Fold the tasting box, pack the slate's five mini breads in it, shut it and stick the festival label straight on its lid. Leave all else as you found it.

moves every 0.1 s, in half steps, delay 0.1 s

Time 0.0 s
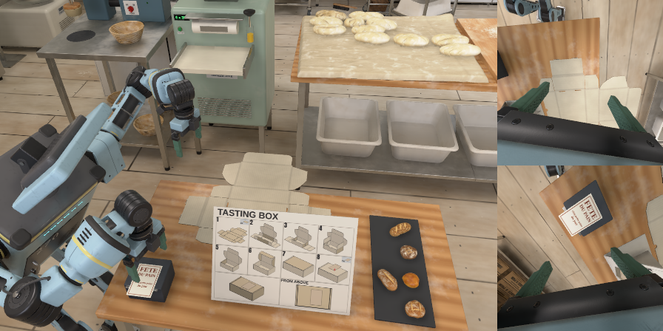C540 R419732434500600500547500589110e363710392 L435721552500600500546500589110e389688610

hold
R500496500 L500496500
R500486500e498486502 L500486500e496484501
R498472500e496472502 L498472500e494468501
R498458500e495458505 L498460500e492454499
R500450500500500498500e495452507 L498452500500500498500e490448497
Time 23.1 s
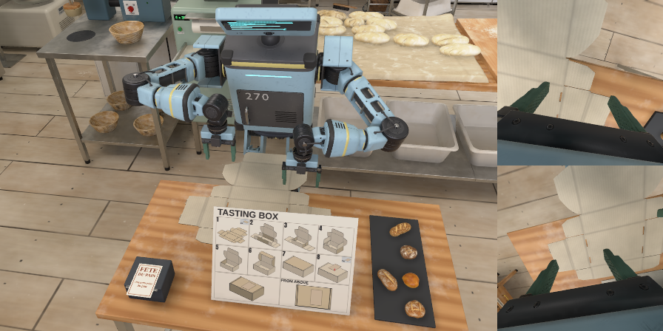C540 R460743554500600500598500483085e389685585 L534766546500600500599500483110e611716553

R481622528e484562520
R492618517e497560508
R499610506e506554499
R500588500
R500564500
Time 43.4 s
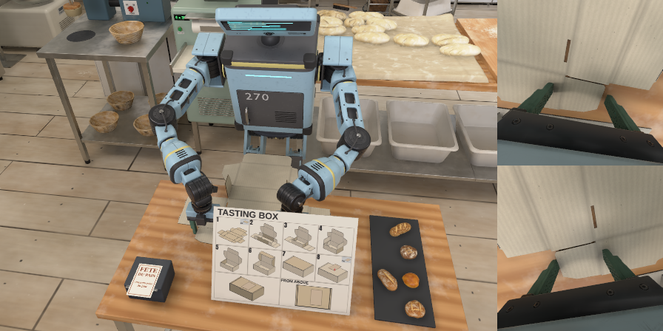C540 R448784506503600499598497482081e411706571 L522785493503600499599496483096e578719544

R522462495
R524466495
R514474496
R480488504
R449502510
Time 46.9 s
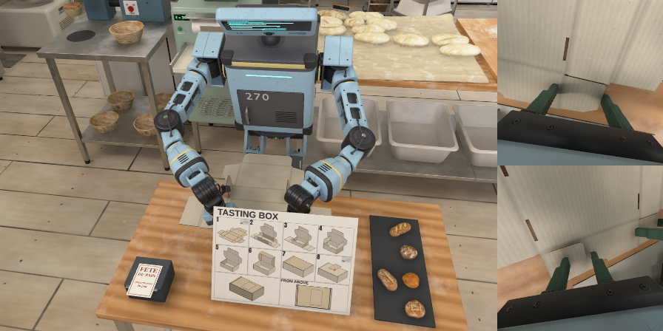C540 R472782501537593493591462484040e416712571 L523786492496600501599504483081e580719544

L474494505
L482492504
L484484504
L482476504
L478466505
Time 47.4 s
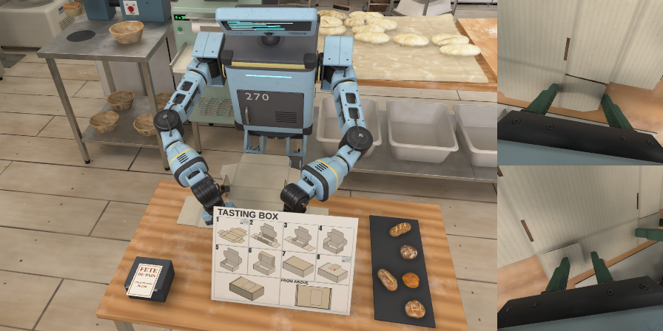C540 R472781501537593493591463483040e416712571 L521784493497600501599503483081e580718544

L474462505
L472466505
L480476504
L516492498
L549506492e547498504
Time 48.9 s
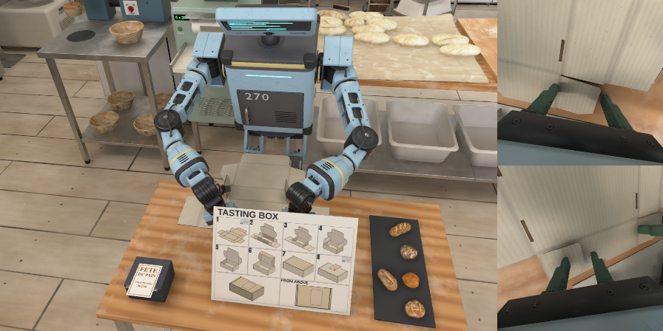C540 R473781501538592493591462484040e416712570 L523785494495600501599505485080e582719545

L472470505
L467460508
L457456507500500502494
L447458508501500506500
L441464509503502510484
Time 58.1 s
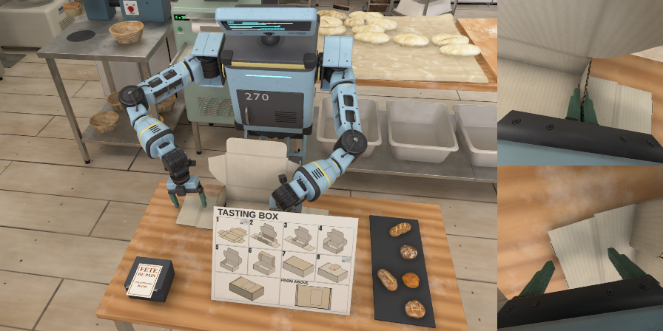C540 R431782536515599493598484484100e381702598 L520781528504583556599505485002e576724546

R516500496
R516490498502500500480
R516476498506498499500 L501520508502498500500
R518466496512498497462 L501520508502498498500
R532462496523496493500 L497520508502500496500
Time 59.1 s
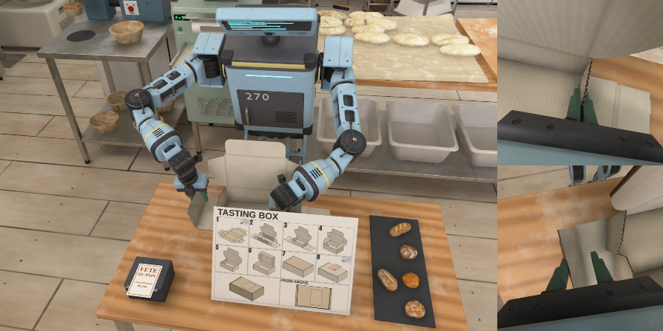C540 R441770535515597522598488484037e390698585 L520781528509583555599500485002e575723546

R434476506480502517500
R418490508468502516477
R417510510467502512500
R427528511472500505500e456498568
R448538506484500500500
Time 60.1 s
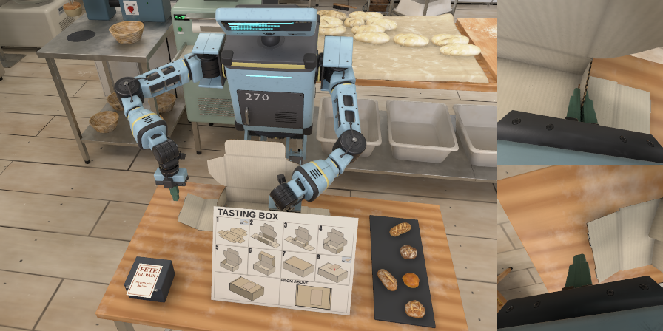C540 R417773539503600494599497484000e376696604 L520781528509583555599500485002e575723546

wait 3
R498504496
hold
R500502498
hold
hold
R510534497498498486500
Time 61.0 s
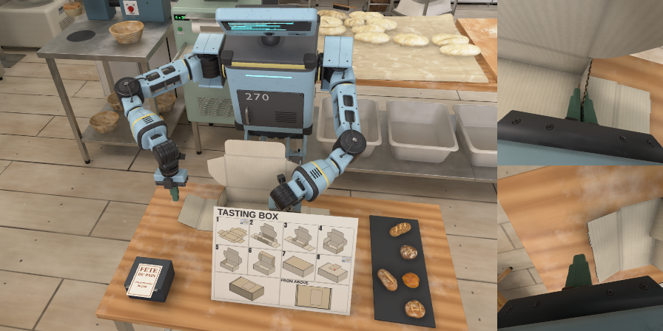C540 R417773539503600494599497484000e376696604 L520781528509583555599500485002e575723546

R522560495497498476500
R534542494500500482500
R547500490505500493500
R559470487523498505500
R576458483542496511514
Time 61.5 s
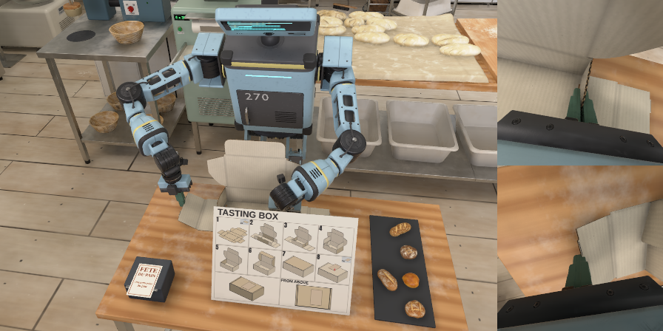C540 R425777537511599501598489484000e380699599 L520781528509584554599499484002e575723546

R584462482548494512509
R573466485545498509527e585488407
R559456489532500500500
R553454490517500492540
R551464490504500483529
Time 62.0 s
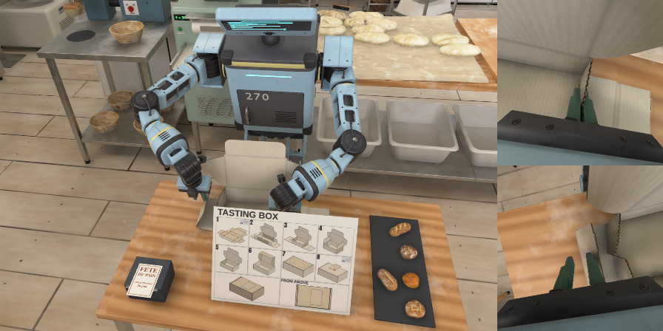C540 R444766534508594533599497485038e398696578 L520781528508584554599500485002e575723546

R551480490499500476530
R545502493496500466500
R543518493493500459500
R545522491496500470500
R547518490503498488486
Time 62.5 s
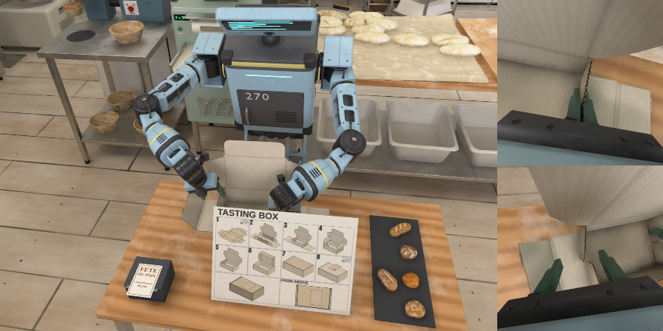C540 R457766532533589530594470486068e398702579 L520781528509584554599500484002e575723546

R547512490508498501500
R539512491513498507500
R523508493
hold
hold
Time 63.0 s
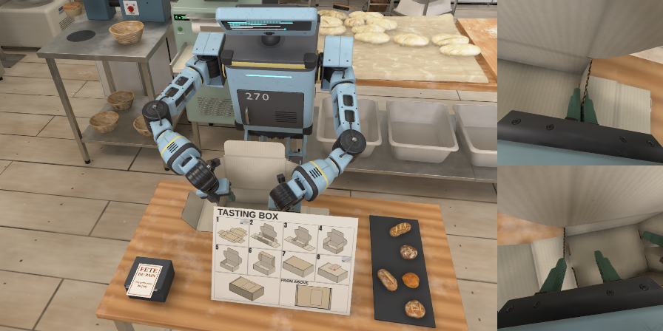C540 R465768530531588536595472485054e406704574 L520781528509584554599500484002e574723546

hold
hold
R486500502503498510500
R476500505504496520500
R487518508503496526500
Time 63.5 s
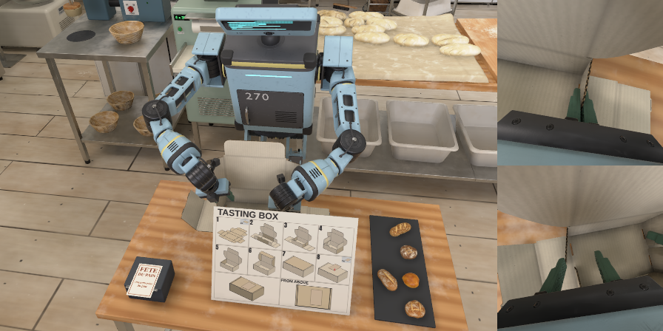C540 R462768531524589538597479486054e407703573 L520781528509584554599500484002e575723546

R503538510504498530500
R523534505503500526500
R536516498502500518500
R538504495501500510500e542494479
R530502494501500506500
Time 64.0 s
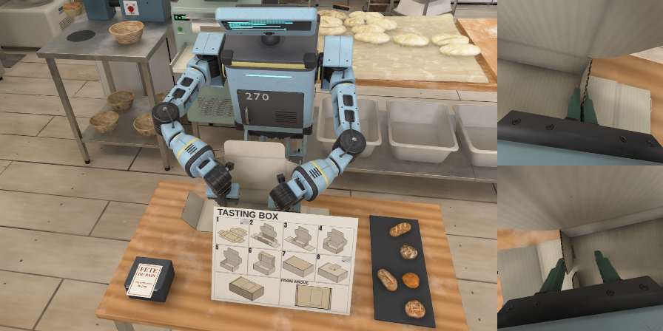C540 R468774532506591540599499487054e417703568 L520781528509584554599500484002e574723546

R516502496
R502500498
R478492501500500498500
R458480501500500496492
R447454496497500494500
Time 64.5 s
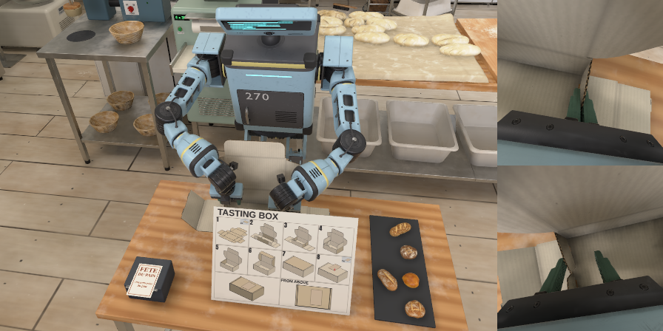C540 R466772533506592540599499487048e415701568 L520781528509584554599500484002e574723546

R452434490493500495500
R471450491
hold
hold
hold
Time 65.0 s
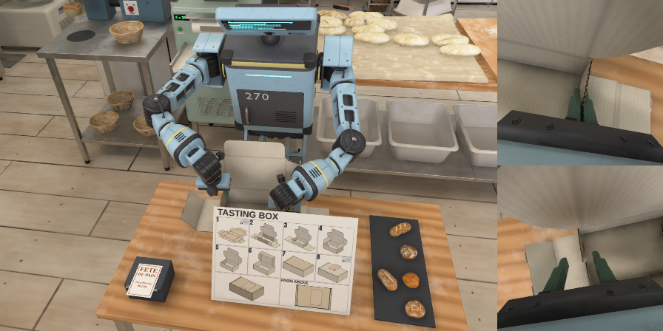C540 R460762531508593537599496487046e408696571 L520781528509584554599500484002e574723546

hold
hold
R432492506494500501476
R366484512488502501460
R347492516490502499461e406478570
R369514516494500499500
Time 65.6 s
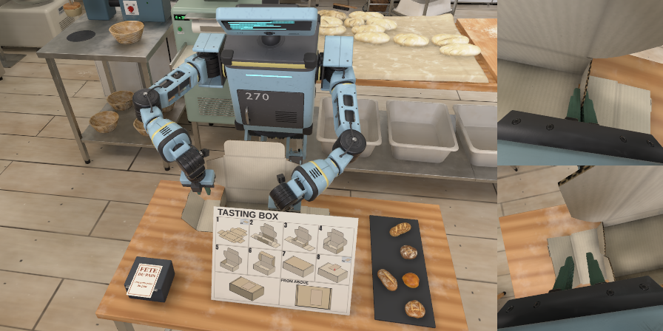C540 R438760534508595531599496486010e394693581 L520781528509584554599500485002e575723546

R398540510498500496500
R424562507499500492500
R464582502499500490500
R504584498499500488500
R536554494499500492500
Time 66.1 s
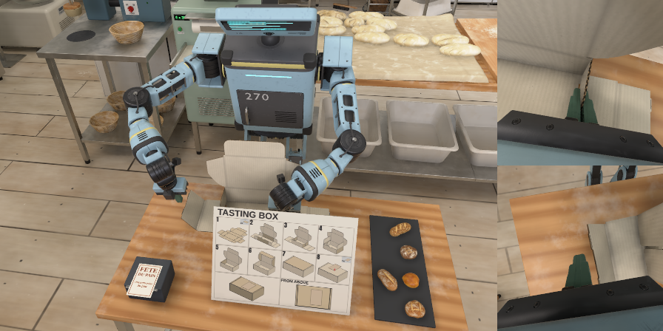C540 R423777536516594529598488487000e388701588 L520781528509584554599500485002e575723546

R551516490
R557490489501500506500
R557480489501500512514
R553468488504500516512
R549460488506500517500e538472461
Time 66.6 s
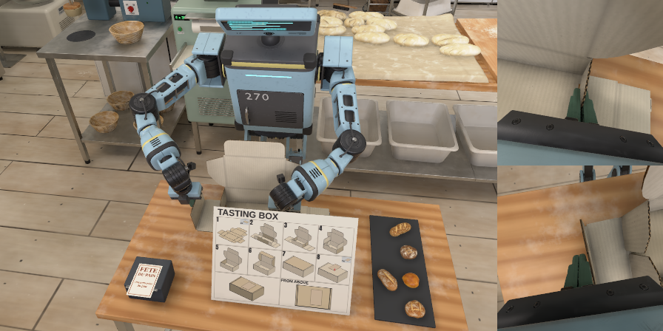C540 R437774534510595530599494487013e395701581 L520781528509584554599500485002e575723546

R533472492504500514500
R516488496
hold
hold
hold
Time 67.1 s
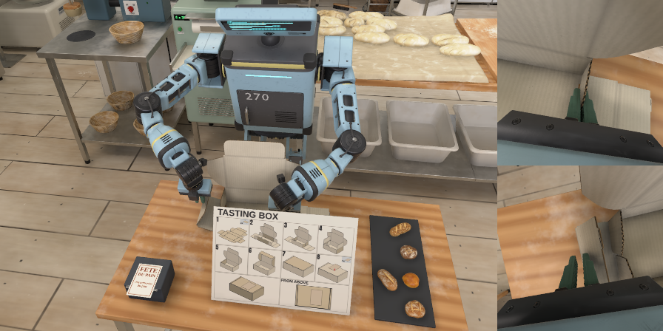C540 R441771533504595532599500487012e399697578 L520781528508584554599500485002e575723546

R516484496503500496520
R530468494505500489540
R537466493500498484500
R541478493497498476537
R543498493496500464500
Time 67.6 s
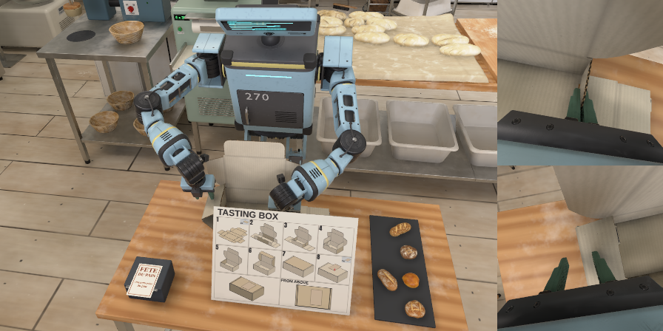C540 R448764532514594532599489488059e399697577 L520781528508584554599500485002e575723546

R543514491495502458500
R545518491498500470500
R547516490503498490487
R547514490508498501500
R539514493513498507500
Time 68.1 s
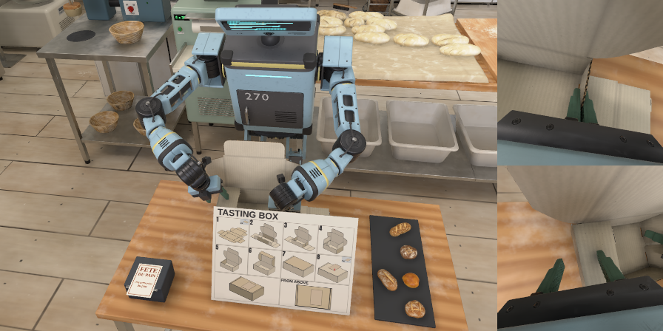C540 R461767530533588533595470488054e403703576 L520781528508584554599500485002e575723546

R522512495
hold
hold
hold
R500502498
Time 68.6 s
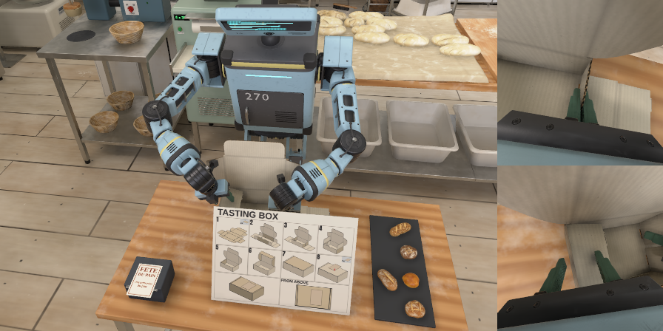C540 R464768530531588537595472487054e407704573 L520781528508584554599500485002e575723546

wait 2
R504514502508498513495 L501518506504498500490
R509528505515496524489
R507536509514496529500
R497536512507498525489 L501516506504498500515
R492528515502500520500e513496494 L499510506504498500510
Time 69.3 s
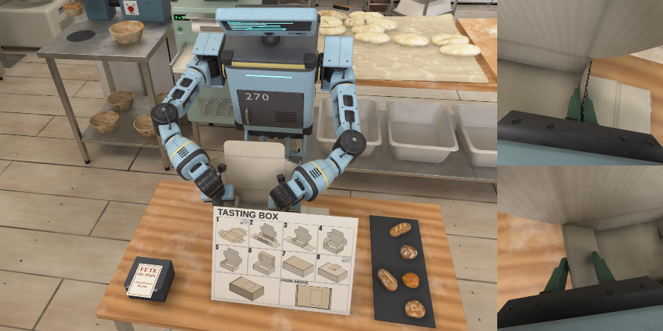C540 R464774531514589544599491487033e415705569 L519781528508584554599500485008e575723546

R494522517502500514490 L500500504e502494498
R488514516501500510500 L503482496500498500500e509478489
R486514518503500510490 L504466483496496500505e516466486
R483512512502500518500 L499450476486496502500e520462485
R485512506503500524500 L494444470478498503513e523462487
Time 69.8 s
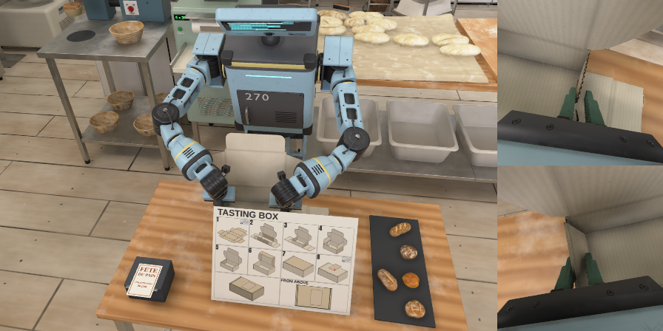C540 R462776535504589545599502487020e416703568 L520774525507587549599500487017e578717543

R488510503502500518500 L493438463470500504500
R490512503501500510490 L497436456468500506515
R492516503501498506490 L517450460474500505500
R496524502503498506492 L547472470481500506526
R496530502503498506492 L587496485477498511500
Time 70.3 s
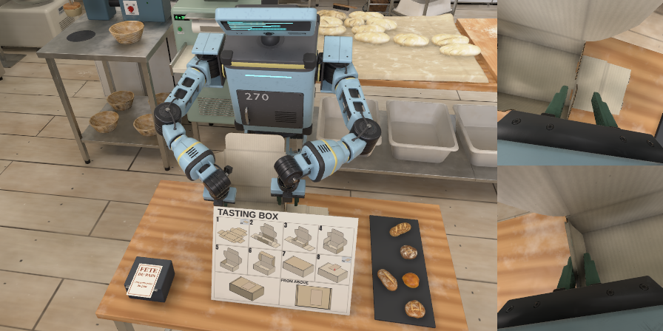C540 R461777535499589546599508486014e417703568 L523760516502597526599501487059e588709542

R498536502 L617514498472498516533
R498542504 L612536507466498518500e651508564
R500546504 L586554510466498518516
R500550504503498508503 L550560510475498513500
R500554504 L523556503489498509500
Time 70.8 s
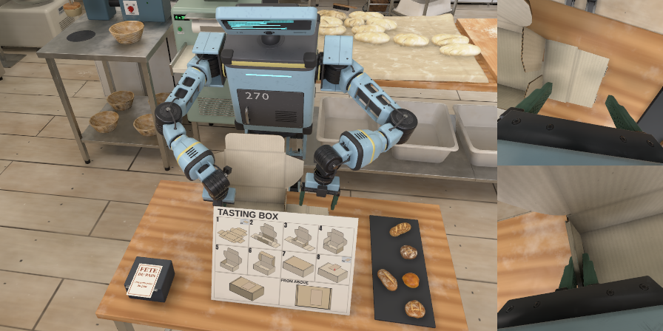C540 R461781535499589546599508486016e418705568 L548770519488599498598512488100e622712557

R500532500 L506534497
R500530504
R501532506
R503532508 L500502498
R503534508510498503504
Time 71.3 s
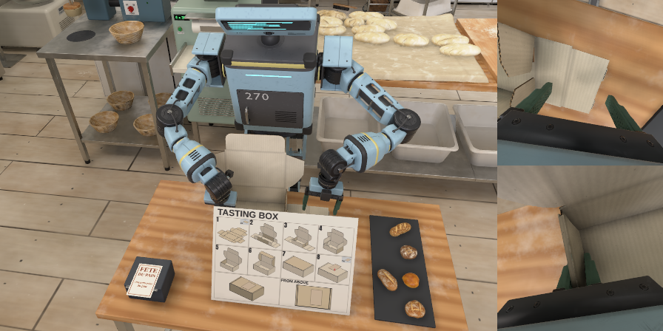C540 R461782534497591542599509486016e418705568 L549774519485599496598514488100e623713559

R505534509
R503532510514498500497
R503526512
R501510512515496490500
R501490512516496480491
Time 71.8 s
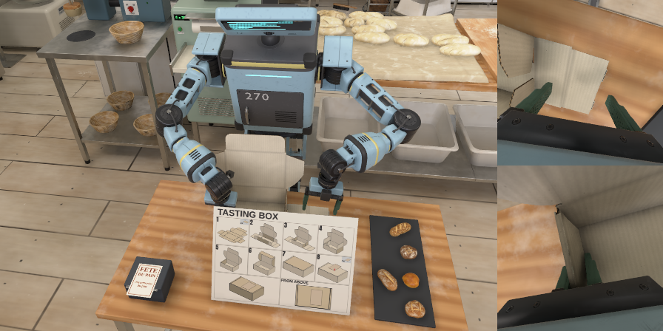C540 R461783534500592539599506486018e416705568 L549774519486599497598514488100e623713559

R501488512514498484491
R499496508511498495496
R501500506
R502502504506500501500
R500504502504500502497
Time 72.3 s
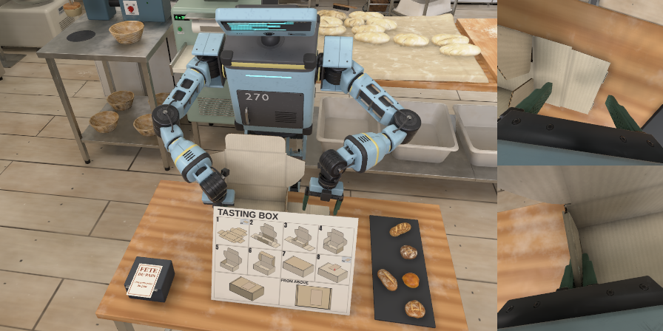C540 R461781535506590544599500487009e415706569 L549774519486599497598514488100e623713559

R500504502
hold
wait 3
L500504500
hold
hold
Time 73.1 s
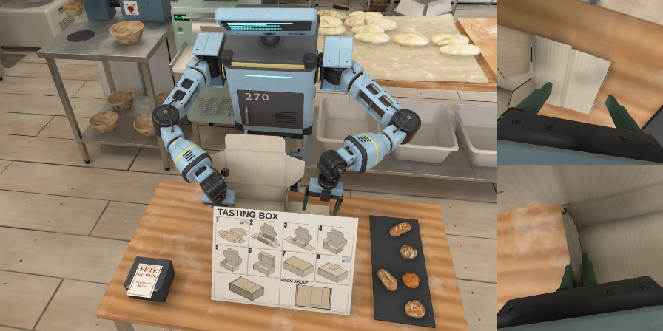C540 R461781535506590544599500487009e415706569 L549774519486599497598514488100e623713559

hold
R500504504504498498500 L498520504500504502500
R500504504503498494500 L499538506500506504500
R500504504503498492500 L497542504
R498504504503498492500 L494534501
R500504504503498494500 L488522501
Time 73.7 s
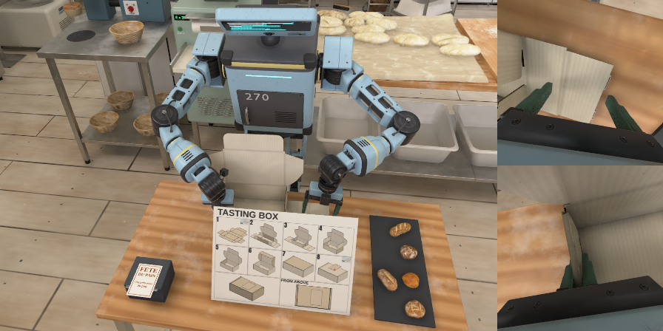C540 R461781535509590543599496487009e413706570 L548781520484599497598516485100e622717560

L484510504
R502504502504500498500 L482500504
L482490502502500500480
L484476500506502499500
R504504503502500500500 L478464503512504501464
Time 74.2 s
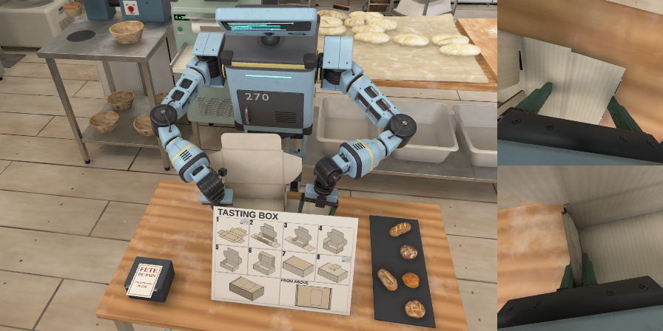C540 R460781535509590543599496487009e412706571 L545782520485599498598514486090e620717558

R512508503500500502500 L466462506524506499500
R518508502500500500500 L459466511534506498479e447488462
R520506502504498500500 L455474511534506496500
R514504502506498499500 L464478506527506493489
L496472500513504490500
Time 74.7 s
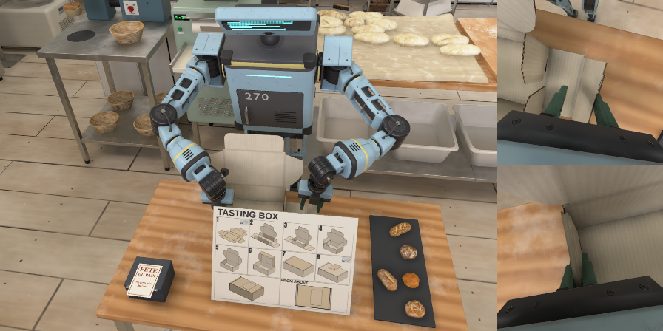C540 R461782535506591540599500486009e413706570 L538772521491597521598512485041e608714550

L530466494495500489483
L563470486475498491500
R504504503 L581486484463498494477
R504504503504498500500 L581508486466498500500
L571528489474500503500
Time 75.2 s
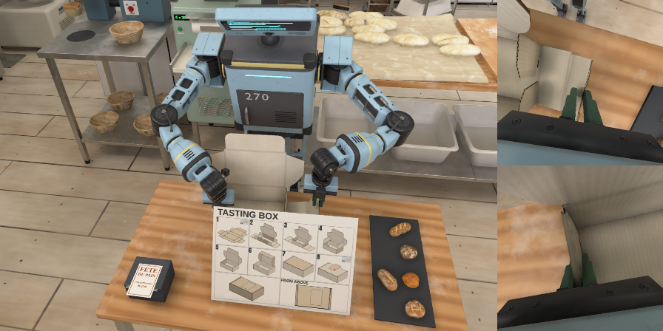C540 R461782535506591541599500486009e413706570 L551766519498600505599502485000e621709556

L552538494484500504500
L530536496e525500521
L514522496
L504508498
hold
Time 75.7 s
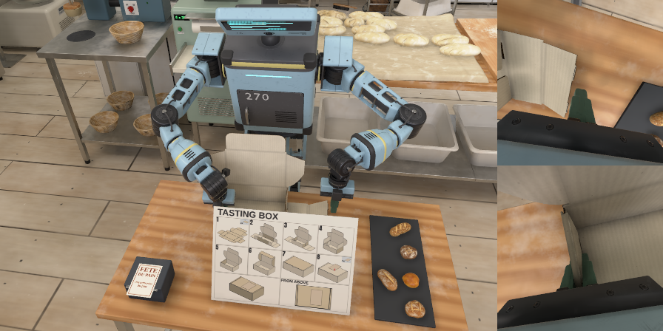C540 R461782535506591540599500486009e414706570 L561774518496600495599503485000e628709562

hold
L497528504501498508500
L491548509502498514500
L475532511503498510500
L455498507506498501500
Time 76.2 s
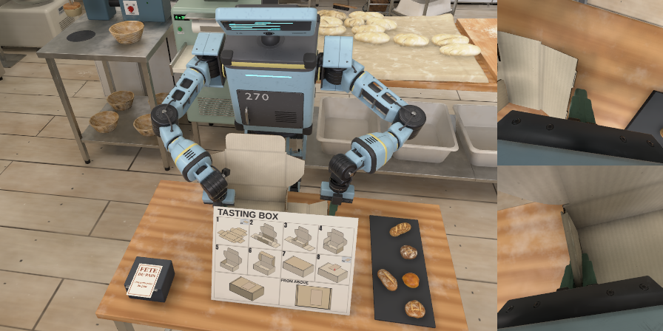C540 R461782535505591540599500486009e413706570 L559780519490599497599510486000e628713563

L441472509521500489500
L429462513538504483514
L423466511544504483509
L432466508542502485526
L442456505530500494500
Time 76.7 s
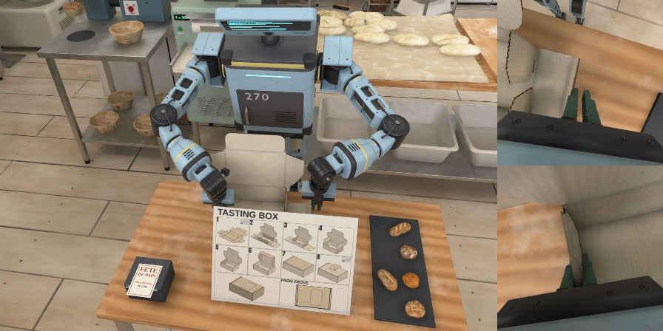C540 R461782535506591540599500486009e413706570 L543771522503596527599500486008e606713549

L444450505517500506540e455482475
L448460506510500515529
L450478506507500521530
L452502506504500536500
L454518506505500544500
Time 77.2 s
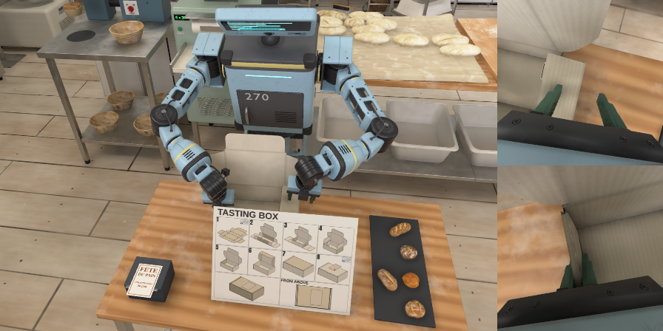C540 R461782535506591540599500486009e413706570 L529763523488592536597518486067e600713546

L457522507506500530500
L456518505505500509487
L454516506507502495500
L460516505511504491500
L476510503507502493500
